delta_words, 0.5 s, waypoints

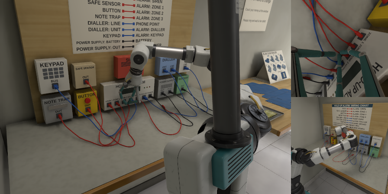R -74 444 963, -20 94 28, -53 -34 78, 10, tips 0 -19 167, 6 5 197, -7 4 198. Base. Camera 495, 2 39 92, 100 -5 0

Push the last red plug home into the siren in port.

R right 0 open 14t500500500i510504502m492504502 B500500500
